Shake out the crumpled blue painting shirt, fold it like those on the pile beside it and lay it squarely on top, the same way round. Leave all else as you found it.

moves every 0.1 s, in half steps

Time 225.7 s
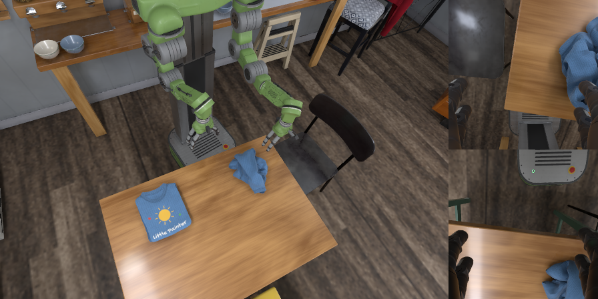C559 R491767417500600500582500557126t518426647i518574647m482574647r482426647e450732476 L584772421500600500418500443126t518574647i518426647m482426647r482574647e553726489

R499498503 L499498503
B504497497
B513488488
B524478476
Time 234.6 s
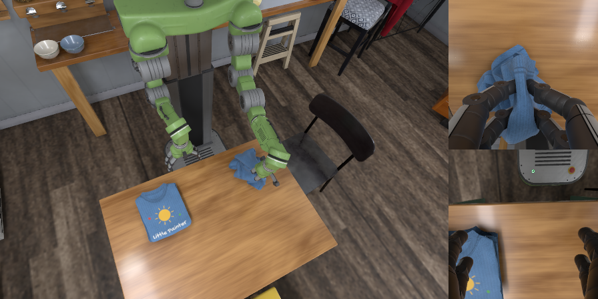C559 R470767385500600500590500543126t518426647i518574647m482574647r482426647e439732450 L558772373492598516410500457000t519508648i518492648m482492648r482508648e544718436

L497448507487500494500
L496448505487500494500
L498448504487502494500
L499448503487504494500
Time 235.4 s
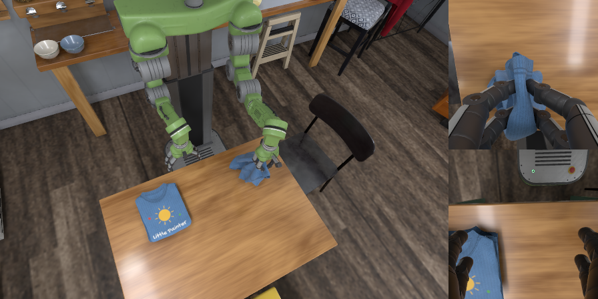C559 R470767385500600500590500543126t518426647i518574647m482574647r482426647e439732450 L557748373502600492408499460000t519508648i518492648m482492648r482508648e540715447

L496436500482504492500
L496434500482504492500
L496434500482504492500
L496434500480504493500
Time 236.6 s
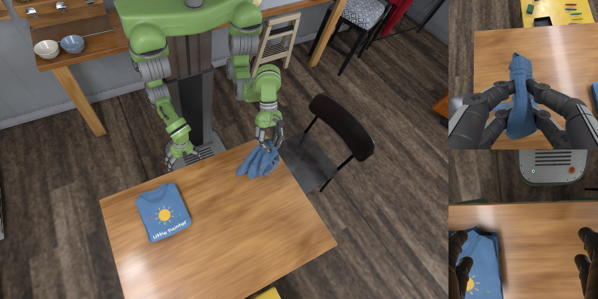C559 R470767385500600500590500543126t518426647i518574647m482574647r482426647e439732450 L555704370516584447405499469000t519508648i518492648m482492648r482508648e537714449

L496436498480504491500
L496434498479504492500
L496434498478504494500
L495434496478504494500
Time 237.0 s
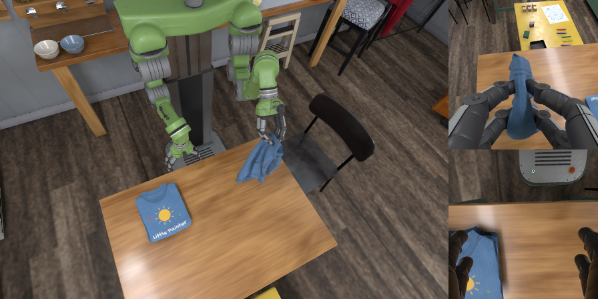C559 R470767385500600500590500543126t518426647i518574647m482574647r482426647e439732450 L554690368519573435404499472000t519508648i518492648m482492648r482508648e537712446

L495432496478504494500
L496430493475506494500
L497428490475506494500
L497428490476506495500
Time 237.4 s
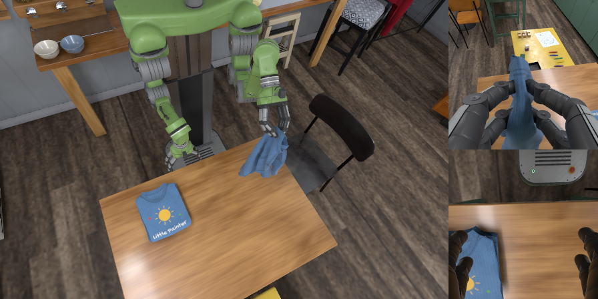C559 R470767385500600500590500543126t518426647i518574647m482574647r482426647e439732450 L553675366519560422403499476000t519508648i518492648m482492648r482508648e538709442

L496428489474506495500
L496428489474506495500
L496428489475506494500
L497430488475506494500
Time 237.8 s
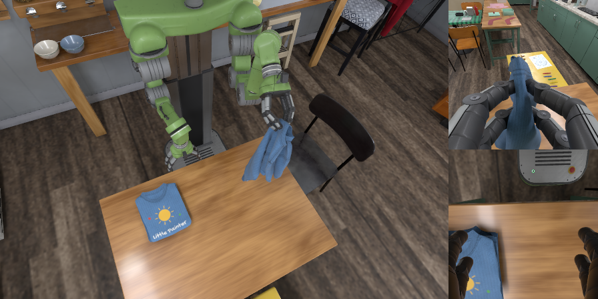C559 R470767385500600500590500543126t518426647i518574647m482574647r482426647e439732450 L553659362517545412402499480000t519508648i518492648m482492648r482508648e539706435

L497436488476504495500
L497440488477504497500
L497442488479506496500
L498448489481506495500
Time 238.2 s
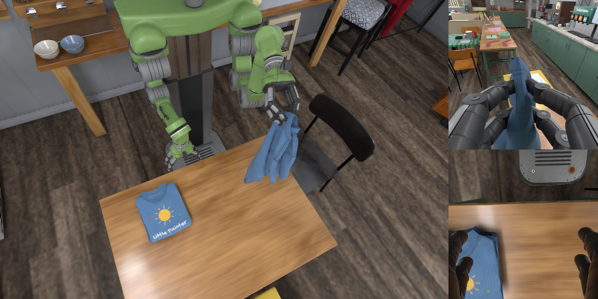C559 R470767385500600500590500543126t518426647i518574647m482574647r482426647e439732450 L552646359515530406401499484000t519508648i518492648m482492648r482508648e540703430

L498454492482504497500
L499460494485502498500
L499476498
hold
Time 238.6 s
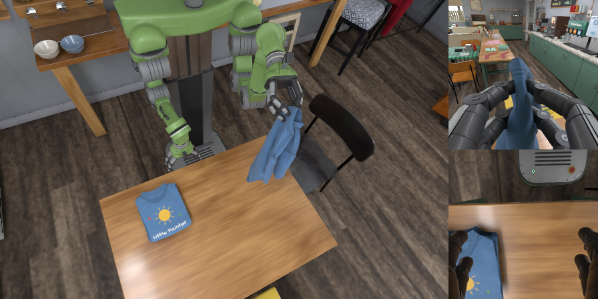C559 R470767385500600500590500543126t518426647i518574647m482574647r482426647e439732450 L552639357514523404401500485000t519508648i518492648m482492648r482508648e541701427

hold
L499498503497500499500
hold
hold
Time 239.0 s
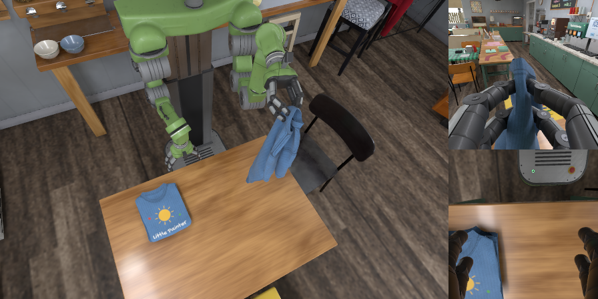C559 R470767385500600500590500543126t518426647i518574647m482574647r482426647e439732450 L552639357514521403401500485000t519508648i518492648m482492648r482508648e541702427

hold
hold
hold
hold
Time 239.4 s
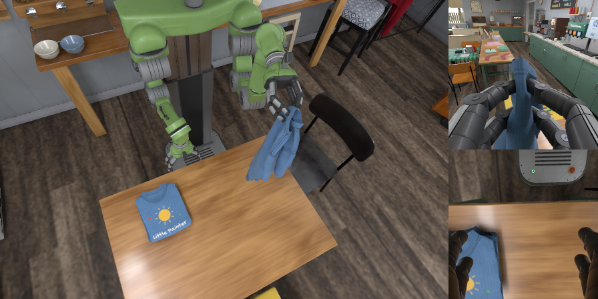C559 R470767385500600500590500543126t518426647i518574647m482574647r482426647e439732450 L552639357514521403401500485000t519508648i518492648m482492648r482508648e541702427

hold
hold
hold
hold
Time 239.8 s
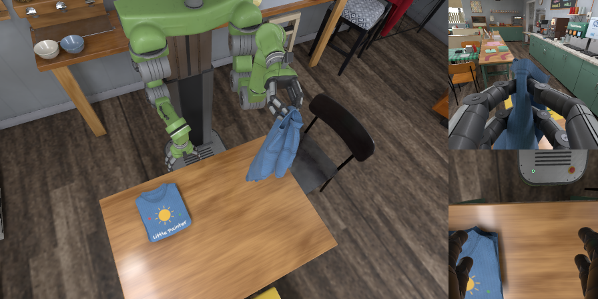C559 R470767385500600500590500543126t518426647i518574647m482574647r482426647e439732450 L552639357514521403401500485000t519508648i518492648m482492648r482508648e541702427

hold
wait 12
R498498501
R498498497497500502500
R494496490495498503500
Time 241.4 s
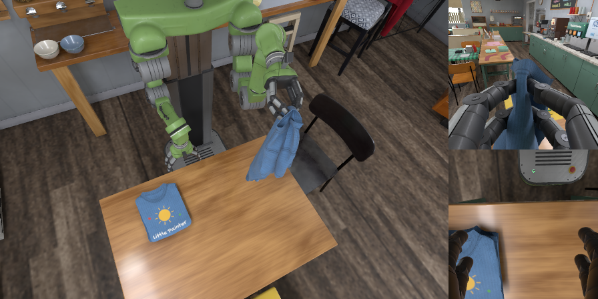C559 R469767385500600499590501543126t518426647i518574647m482574647r482426647e439732450 L552639357514521403401500485000t519508648i518492648m482492648r482508648e541702427

R491494482491496505500
R490490476488496507500
R487488470485496509500
R484484461482494509500e504500491
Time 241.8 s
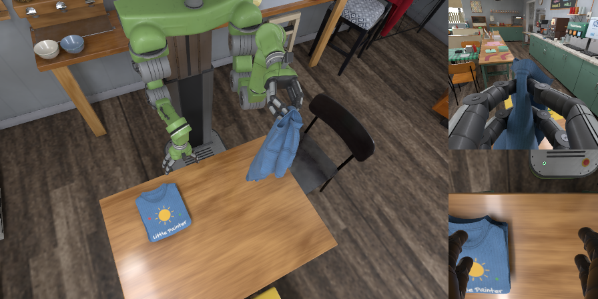C559 R467765379495599491589509545126t518426647i518574647m482574647r482426647e439733448 L552639357514521403401500485000t519508648i518492648m482492648r482508648e541702427

R483480452478494511500e504496491
R484474446475494513500e505500488
R485468439469492514500e503506486
R484458430464492514500
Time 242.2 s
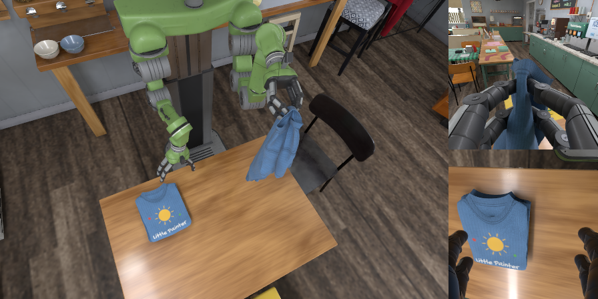C559 R463760366487595473585525547126t518426647i518574647m482574647r482426647e441733446 L552639357514521403401500485000t519508648i518492648m482492648r482508648e541702427

R487448424462492514500e506504483
R491438419459492513500e508500482
R495428417454492513500
R500414414450490514500e509506480
